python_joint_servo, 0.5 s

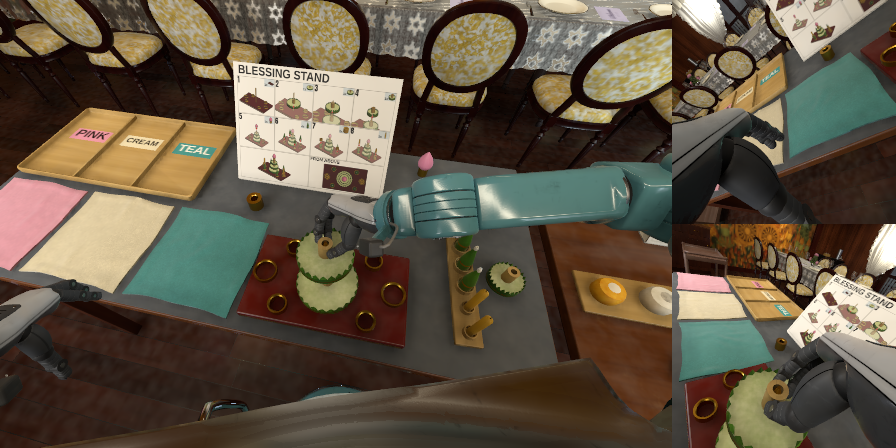R joints 71 46 -89 133 -145 55 -95, 370 -31 189, -13 41 -90, 94 35 3, 17, tips 15 32 124, 22 65 125, 3 61 125. L joints -32 33 32 142 42 -75 10, 295 379 144, 0 0 -100, -100 0 0, 96, tips 15 12 123, 21 -106 124, 4 -106 125. Torso joints 364. Base. Head -8 55. Camera 121 -10 610, 57 -8 -82, -14 -99 0
right.servo_j([1.242, 0.797, -1.561, 2.318, -2.535, 0.968, -1.649])
right.gripper.move(0.017)
right.move_thumb(0.015, 0.032, 0.124)
right.move_index(0.022, 0.065, 0.125)
right.move_middle(0.003, 0.061, 0.125)
left.servo_j([-0.553, 0.584, 0.566, 2.486, 0.732, -1.312, 0.170])
left.gripper.move(0.096)
left.move_thumb(0.015, 0.012, 0.123)
left.move_index(0.021, -0.106, 0.124)
left.move_middle(0.004, -0.106, 0.125)
torso.move(0.364)
base.move(0.000, 0.000, 0.000)
head.move(-0.139, 0.961)

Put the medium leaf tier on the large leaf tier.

right.servo_j([1.210, 0.794, -1.571, 2.299, -2.575, 0.948, -1.650])
right.gripper.move(0.002)
right.move_thumb(0.017, 0.053, 0.116)
right.move_index(0.020, 0.050, 0.120)
right.move_middle(0.004, 0.054, 0.121)
